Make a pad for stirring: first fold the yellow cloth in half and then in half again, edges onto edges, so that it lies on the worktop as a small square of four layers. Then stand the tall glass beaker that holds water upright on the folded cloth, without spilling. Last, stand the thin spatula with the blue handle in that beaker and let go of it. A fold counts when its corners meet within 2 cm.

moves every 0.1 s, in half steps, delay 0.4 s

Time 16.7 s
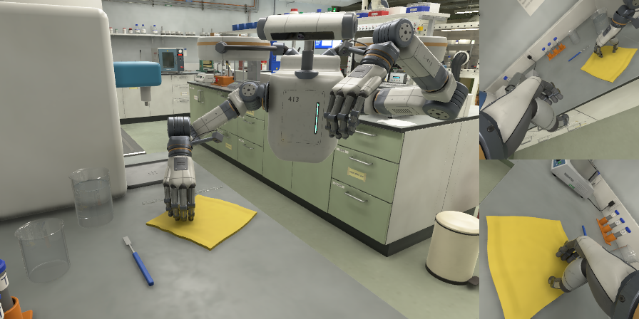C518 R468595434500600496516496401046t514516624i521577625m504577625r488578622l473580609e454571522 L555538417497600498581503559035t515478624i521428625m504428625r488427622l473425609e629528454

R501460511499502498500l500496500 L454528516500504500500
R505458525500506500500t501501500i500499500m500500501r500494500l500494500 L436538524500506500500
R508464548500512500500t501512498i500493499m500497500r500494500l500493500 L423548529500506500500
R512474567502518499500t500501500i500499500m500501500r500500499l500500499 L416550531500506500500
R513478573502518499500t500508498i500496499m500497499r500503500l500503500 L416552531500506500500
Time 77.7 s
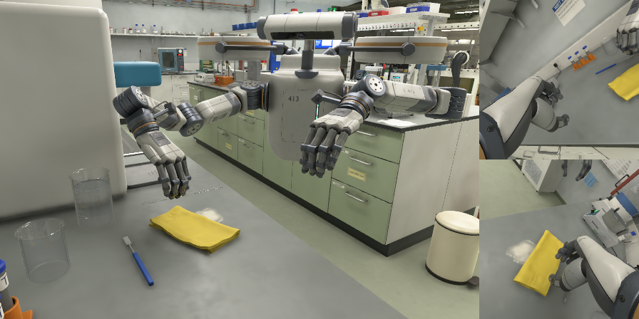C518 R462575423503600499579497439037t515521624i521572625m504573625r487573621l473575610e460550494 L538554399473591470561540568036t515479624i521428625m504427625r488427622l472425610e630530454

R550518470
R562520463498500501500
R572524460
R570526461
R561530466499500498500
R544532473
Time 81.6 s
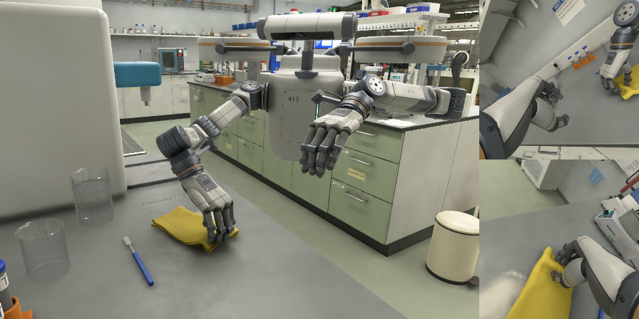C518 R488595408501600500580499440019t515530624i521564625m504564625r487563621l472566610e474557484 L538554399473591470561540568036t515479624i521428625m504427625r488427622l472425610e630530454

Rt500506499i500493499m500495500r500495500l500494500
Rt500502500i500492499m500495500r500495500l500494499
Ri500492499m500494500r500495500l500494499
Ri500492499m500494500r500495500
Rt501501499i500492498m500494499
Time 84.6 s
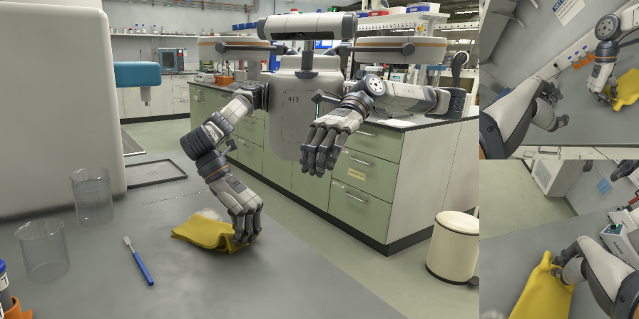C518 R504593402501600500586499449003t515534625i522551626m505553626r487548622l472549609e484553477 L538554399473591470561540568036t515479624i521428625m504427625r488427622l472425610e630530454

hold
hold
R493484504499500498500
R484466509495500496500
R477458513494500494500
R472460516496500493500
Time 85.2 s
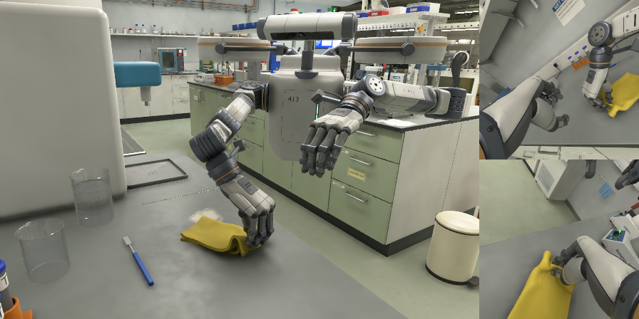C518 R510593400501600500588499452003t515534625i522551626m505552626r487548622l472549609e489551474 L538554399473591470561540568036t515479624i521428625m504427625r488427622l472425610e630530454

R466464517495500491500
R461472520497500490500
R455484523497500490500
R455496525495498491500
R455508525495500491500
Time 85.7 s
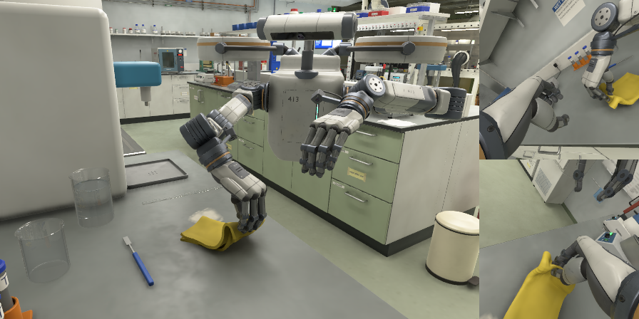C518 R506585403505600496588493452003t515534625i522552626m505553626r487548622l472549609e483552477 L538554399473591470561540568036t515479624i521428625m504427625r488427622l472425610e630530454

R457518522494500490500
R459528521495500491500
R463534520498500492500
R472532516499500494500
R479528512498500497500
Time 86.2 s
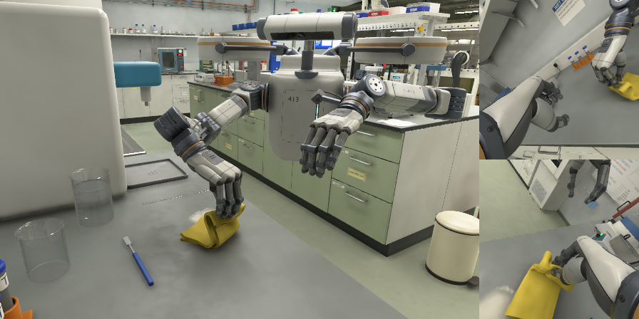C518 R495581408513599492587485453003t515534625i522552626m505553627r487548622l472549609e473556484 L538554399473591470561540568036t515479624i521428625m504427625r488427622l472425610e630530454

R490516506
hold
hold
hold
hold
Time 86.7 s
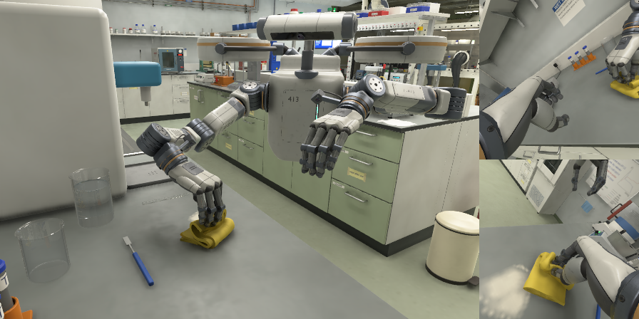C518 R486589413521597488585476454003t515535625i522552626m505553627r487548622l472549609e469561489 L538554399473591470561540568036t515479624i521428625m504427625r488427622l472425610e630530454

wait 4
R507496496
R517492493
R519496494
R518504495
R511506496
hold
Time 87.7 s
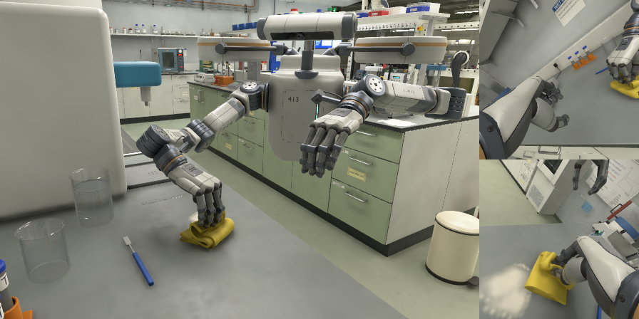C518 R486589413521597488585476454003t515535625i522552626m505553627r487548622l472549609e469561489 L538554399473591470561540568036t515479624i521428625m504427625r488427622l472425610e630530454

hold
hold
R503484498501500502500
R509468495502500503500e497478490
R520464491504500507500
R527472487504500507500
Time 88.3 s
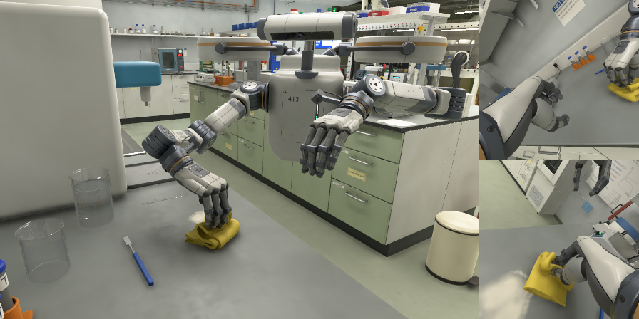C518 R489589412521597488585476454003t515535625i522552626m505553627r487548622l472549609e470562489 L538554399473591470561540568036t515479624i521428625m504427625r488427622l472425610e630530454

R526488490
R516506496502500499500
R501518502499500494500
R490526506495500491500
R484528509494500494500
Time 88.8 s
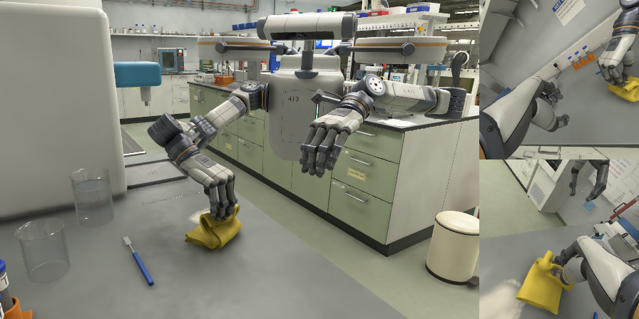C518 R493583410517598491586481453003t515535625i522552626m505553627r487548622l472549609e471557486 L538554399473591470561540568036t515479624i521428625m504427625r488427622l472425610e630530454

R489522509
R493512504499500498500
hold
hold
R500500500
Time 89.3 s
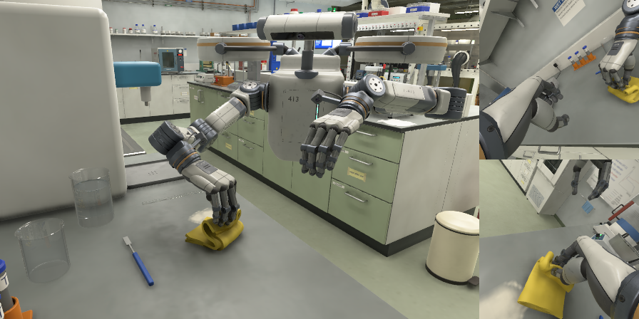C518 R494587410520597489586477454003t515535625i522552626m505553627r487548622l472549609e471561488 L538554399473591470561540568036t515479624i521428625m504427625r488427622l472425610e630530454

hold
R498500501t502525489i498487494m499494495r500505500l499505501
R495500503t500505497i499505500m499507499r500510500l499515502
R495498503t500491500i499515499m499515499r500519500l500521501
R495498503t500488500i499516499m500515499r500515500
R495498503t500486501i499515498m500511499r501508499l501508499
R495498503t500493500i500506499m500504499r501506500l501504499
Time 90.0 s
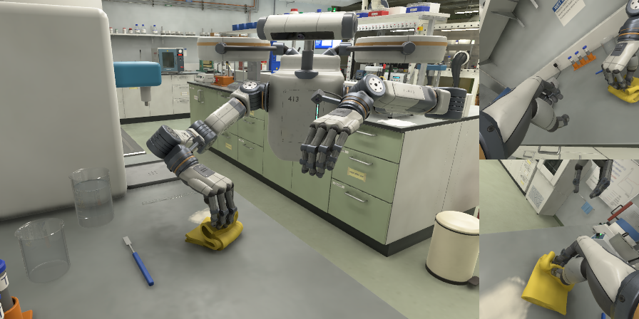C518 R492589411521597488585476454003t515535625i522553626m505553627r487549622l472549609e471562488 L538554399473591470561540568036t515479624i521428625m504427625r488427622l472425610e630530454

R495498503t500499500i500501500m500501500r500504500
R497498502i500498500m500499500
hold
Ri500499500
hold
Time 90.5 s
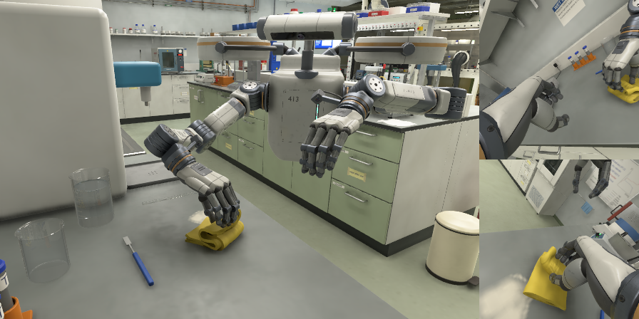C518 R491588412521597488585476454033t515523624i521571625m504570625r488568622l472571609e470562489 L538554399473591470561540568036t515479624i521428625m504427625r488427622l472425610e630530454

Rt500503499r500495500l500496500
R498498501t500505499i500499500
R495486503502500503500t500502500i500501500m500501500r500498500l500499500
R490472506504500507500t500496500i500503500m500503500r500505500l500505500
R488464507504500507500t500492501i500505500m500505500r500509500l500508500
R490462506504500507500l500507500
R489456504505500509500
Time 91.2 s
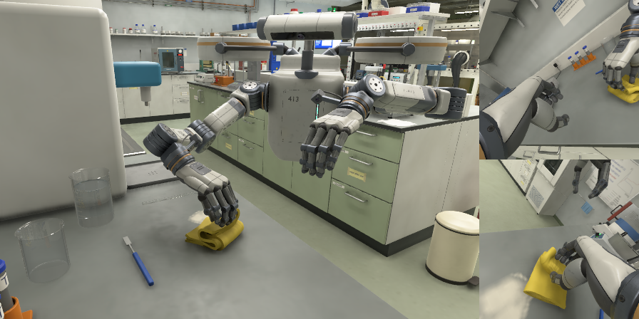C518 R490588413521597489585476454027t515527623i521569625m504569625r487566622l472568609e470562489 L538554399473591470561540568036t515479624i521428625m504427625r488427622l472425610e630530454

R487454505506500510500
R490458506505500509500t500499500
R493466504504500507500
R497480502
R500494500501500502500
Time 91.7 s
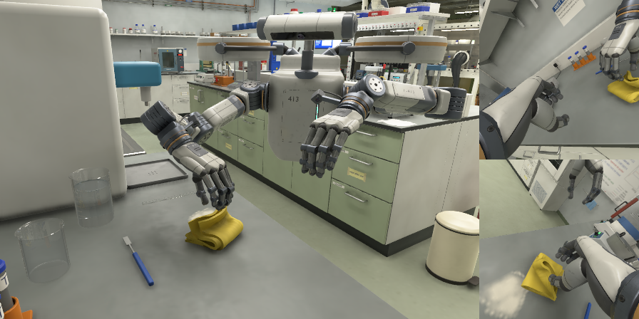C518 R487578414514599492587484453039t515520624i521574625m504574625r487574622l472577609e468556488 L538554399473591470561540568036t515479624i521428625m504427625r488427622l472425610e630530454

hold
R500500500
hold
R500500500500502500500t500492500i500507500m500507500r500507500l500507500
R500502500500508500500t500481500i500519500m500518500r500519500l500517498
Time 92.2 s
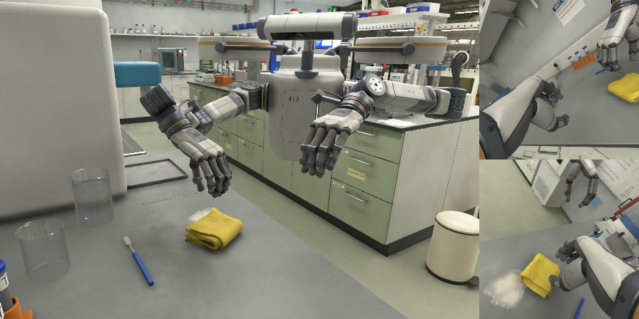C518 R485571415509599495587490453040t515520624i521574625m504574625r487575622l472577609e468550486 L538554399473591470561540568036t515479624i521428625m504427625r488427622l472425610e630530454

R498504501500518500500t500471499i500526500m500530500r501525501l500524494
R497508504500532500500t500476498i500522499m500524500r500521500l500519493
R498510505500542500500t500485498i500511499m500515500r500512499l500511495
R498510505500548500500i500505499r500508499
R499512503502552499500i500504499e476524539
R499512503502552499500
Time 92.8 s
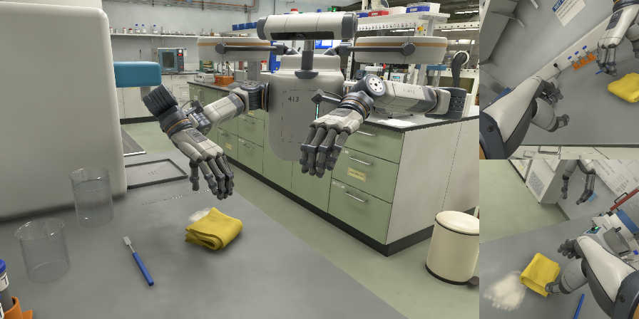C518 R485572415508599494582490444085t515497625i521596626m504597626r488596623l472597606e467552488 L538554399473591470561540568036t515479624i521428625m504427625r488427622l472425610e630530454

R498512505502552499500i500501500
R498512505500552500500
R499512503500554500500
R499512503502554499500
R497512504502554499500
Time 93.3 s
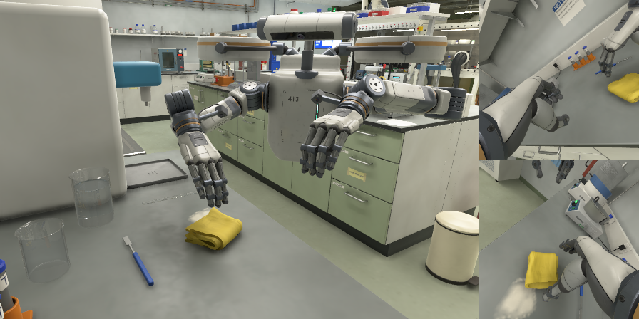C518 R484575416505600492548490413096t515488623i521606624m504606626r488607622l472604602e461560498 L538554399473591470561540568036t515479624i521428625m504427625r488427622l472425610e630530454

R499512503500552500500
R499512503501552502500
R499512503503552501500
R501514502502550499500
R500516500500542500500
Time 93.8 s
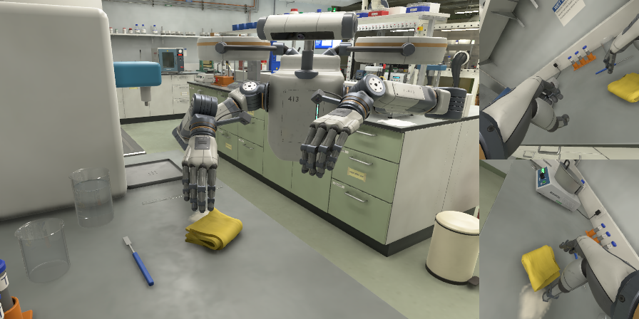C518 R483578417500600490499490400096t515488623i521606624m504606626r488607622l472604602e460564501 L538554399473591470561540568036t515479624i521428625m504427625r488427622l472425610e630530454

R499522503500532500500
R497532504500516500500
R499540503
R498540501
R500534500
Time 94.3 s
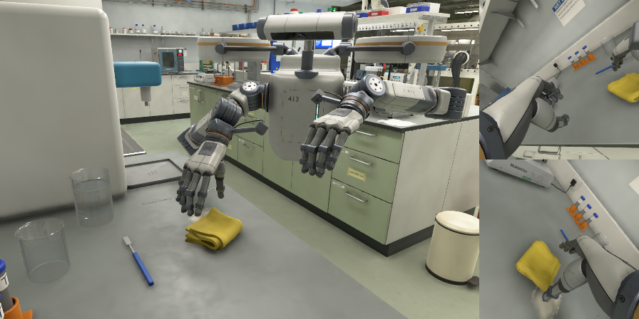C518 R483582418496600492456491411096t515488623i521606624m504606626r488607622l472604602e464566497 L538554399473591470561540568036t515479624i521428625m504427625r488427622l472425610e630530454

R500520500
hold
hold
R499500498
R496498493
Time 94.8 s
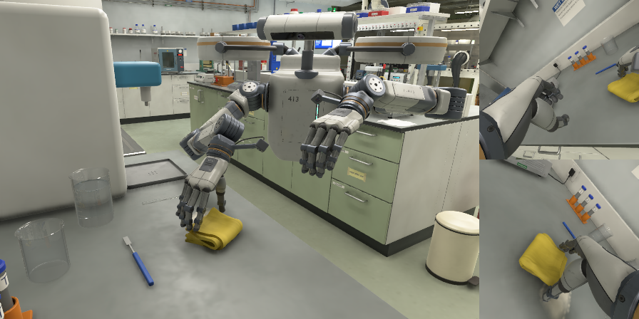C518 R483592418496600492453491412096t515488623i521606624m504606626r488607622l472604602e466571499 L538554399473591470561540568036t515479624i521428625m504427625r488427622l472425610e630530454

R494498485
R492496482
R491496484
R491496484
R492496486
hold
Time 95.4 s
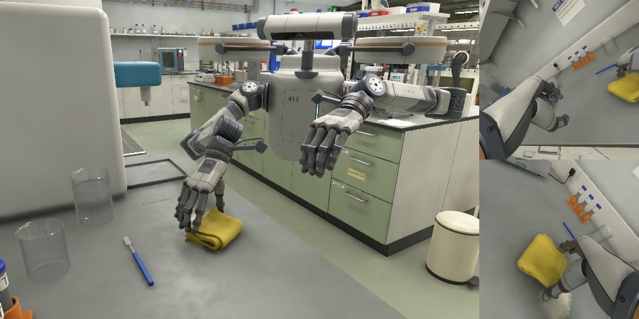C518 R482592417496600492453491412096t515488623i521606624m504606626r488607622l472604602e466571499 L538554399473591470561540568036t515479624i521428625m504427625r488427622l472425610e630530454

hold
R500500500
hold
R500498500t500510501i500495501m500494499r500494500l500496502
R504488507500498500500t500516502i500488501m500488500r500488500l501491505
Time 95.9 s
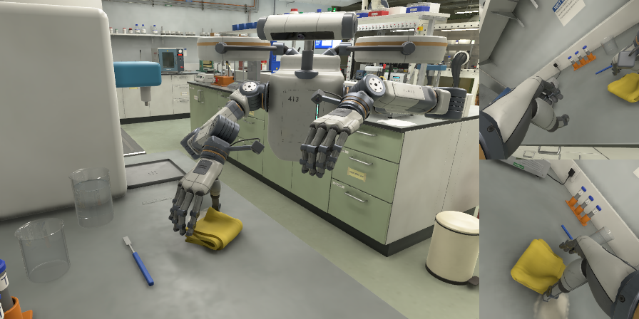C518 R480591413496600492453491412096t515488623i521606624m504606626r488607622l472604602e467569497 L538554399473591470561540568036t515479624i521428625m504427625r488427622l472425610e630530454

R508478514500492500500t500515501i500486501m500488500
R501466511500480500500t500512500i500489500m500487500r500489500l500494503
R493462504497466499500t500511500i500489500m500488500r500489500l500493503
R492474502490458499500t500512500i500489500m500488500r500489500l500491502
R493490504485454497500t500513500i500489500m500488500r500489500l500489502
R491498505485452497500t500510500i500489500m500488500r500488500l500488500
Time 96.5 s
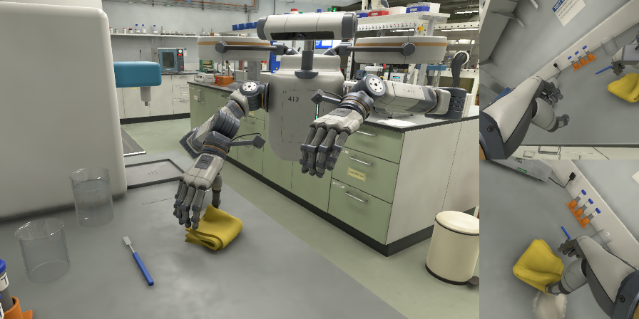C518 R481587415496600492457491410076t515503625i521592626m504595625r488596622l473596607e466569497 L538554399473591470561540568036t515479624i521428625m504427625r488427622l472425610e630530454

R490500503483452498500t500502500i500498500m500499500r500492500l500492500
R492500502482452496500t501512498i500492499m500497500r500492500l500492500
R490500503482452496500t500501500i500497500r500493500l500493500
R490502503483452498500t501513497i500491498m500494499l500494500
R490502503483452498500t499496500i500500501m500497500r500500499l500500499
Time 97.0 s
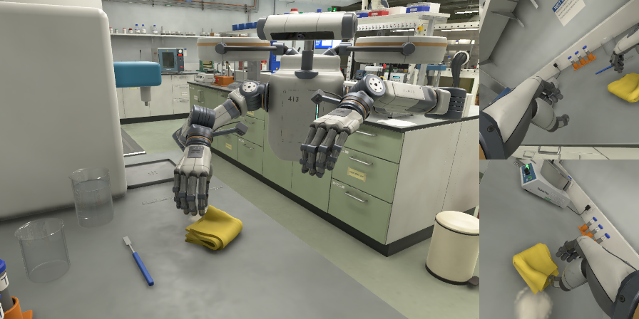C518 R479582415503598481497481402042t515519625i521576626m504576625r488578622l472580609e459567506 L538554399473591470561540568036t515479624i521428625m504427625r488427622l472425610e630530454

R490502503483452498500i500501500m500498500r500502500l500502500
R490502503481452499500
R492502502480450497500t500497501
R492502502482450496500
R494502501483454498500
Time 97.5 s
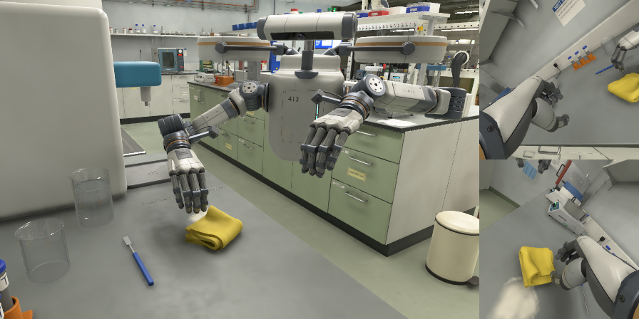C518 R477582416517594469539465415031t516526623i521571625m504573625r488571621l472573609e455568513 L538554399473591470561540568036t515479624i521428625m504427625r488427622l472425610e630530454

R495504498484460500500
R496514500489474501500
R494524501496488500500
R495530503
R498532501
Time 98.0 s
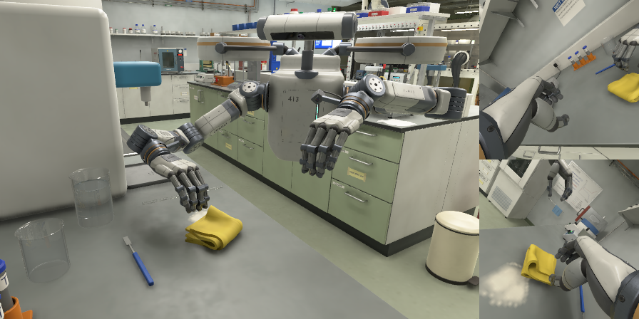C518 R475583416534587465569452446037t515521624i521572625m504572625r488573622l472575609e459568506 L538554399473591470561540568036t515479624i521428625m504427625r488427622l472425610e630530454

R499534498
R499530498
R500518500
hold
hold
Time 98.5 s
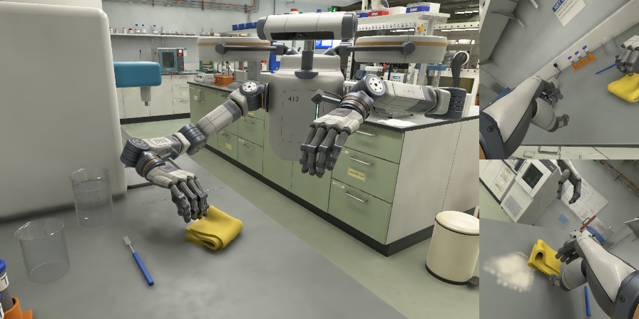C518 R475590416537586465573450454037t515521624i521572625m504572625r488573622l472575609e461567502 L538554399473591470561540568036t515479624i521428625m504427625r488427622l472425610e630530454

R507500496501498502500
R515500494502498503500
R518500492
R516500491502500503500
R512498493506500510500
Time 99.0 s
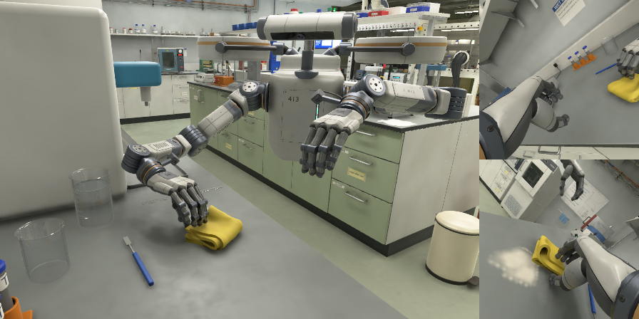C518 R475593416537586465574450454036t515522624i521572625m504572625r488573622l472575609e462569501 L538554399473591470561540568036t515479624i521428625m504427625r488427622l472425610e630530454

R510494494511498515500
R510494494515498519500
R511492491518498524500
R510494492517500527500
R509494495516500525500
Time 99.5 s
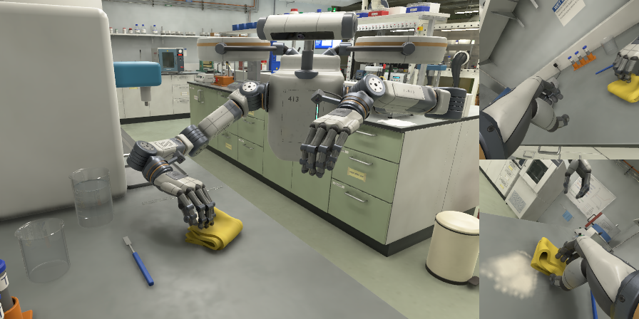C518 R479593414531590469577457453036t515521624i521572625m504572625r488573622l472575609e463568500 L538554399473591470561540568036t515479624i521428625m504427625r488427622l472425610e630530454

R509496495515500523500
R509496495514500522500
R505498497511500516500
R503500498509500511500
R502500499
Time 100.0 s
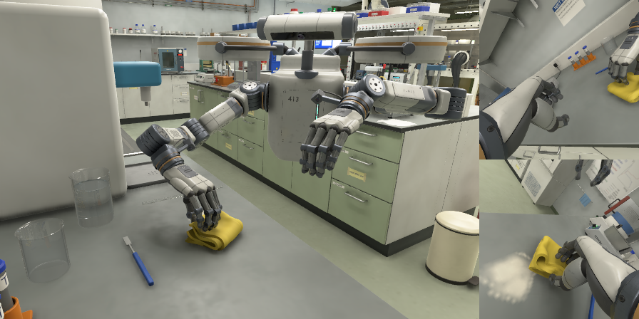C518 R481591413510598485584483449036t515521624i521572625m504572625r488573622l472575609e464561494 L538554399473591470561540568036t515479624i521428625m504427625r488427622l472425610e630530454

hold
hold
R502500499501500502500t500505500i500496500m500495500r500494500l500495500e497494499
R503502498502500503500e499492498
R503502498503500505500t500505500i500496500m500495500r500494500l500495500
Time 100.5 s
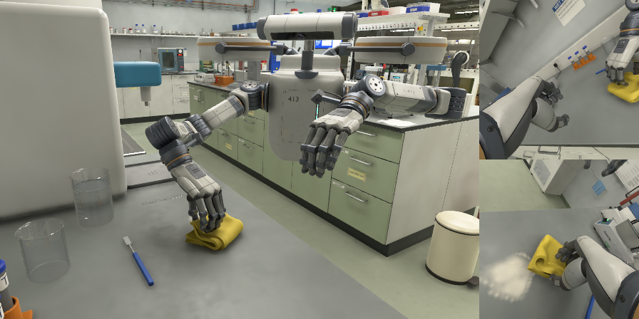C518 R481591413499600493585497448036t515521624i521572625m504572625r488573622l472575609e467557490 L538554399473591470561540568036t515479624i521428625m504427625r488427622l472425610e630530454

R503502498503500505500t500505500i500496500m500495500r500494500l500495500
R503502498503500505500t500504500i500496500m500495500r500494500l500495500
R503502498503500505500t500504500i500496500m500495500r500494500l500495500
R503502498503500505500t500504500i500496500m500495500r500494500l500494500
R503502498t500504500i500496500m500495500r500494500l500494500
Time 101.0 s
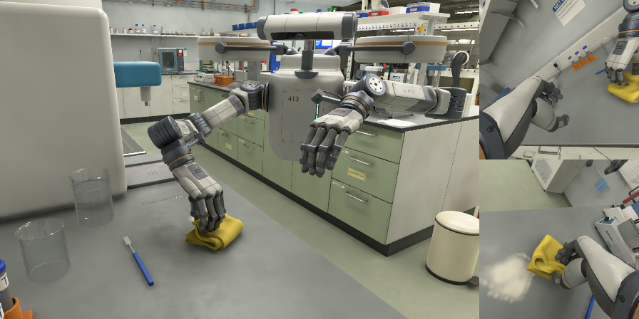C518 R482591413497600494585500448028t515526624i521569625m504568625r488567622l472570609e467556489 L538554399473591470561540568036t515479624i521428625m504427625r488427622l472425610e630530454

R503500498t500505500i500496500m500495500r500494500l501494500
R503500498t500505500i500495500m500495500r500494500l501494500
R503500498t500505500i500495500m500495500r500494500l500494500
Rt500505500i500495500m500495500r500494499l500495500
R502500499t500506500i500495500m500494500r500494499l500494500
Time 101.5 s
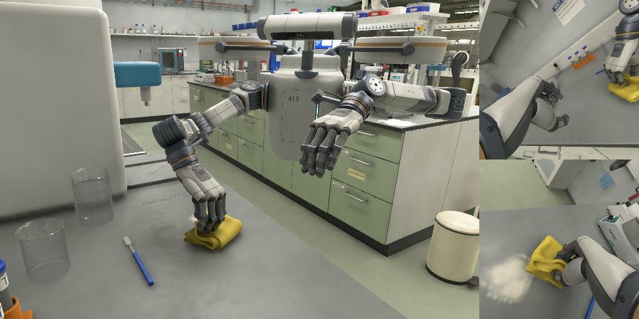C518 R483592412492600496585505448014t515532625i521562625m504560625r488557622l472561609e468555488 L538554399473591470561540568036t515479624i521428625m504427625r488427622l472425610e630530454

R503500498t500507499i500494499m500494499l500494500
Rt500506499i500493499m500493499
Rt500504498i500493499m500492498
Ri500493499m501497498
Ri500492498m501498498
